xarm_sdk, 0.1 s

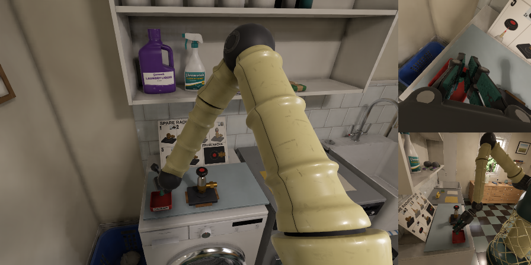R 783 -234 119, 69 -3 -72, -2 -100 1, 11. Camera 127 -48 760, 75 -46 -48, -52 -85 0
arm.set_servo_cartesian([783.4, -234.4, 119.0, 179.0, -43.6, -0.7])
arm.set_gripper_position(80)

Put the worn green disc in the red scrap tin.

arm.set_servo_cartesian([779.1, -224.6, 117.9, 179.6, -43.9, 0.1])
arm.set_gripper_position(0)
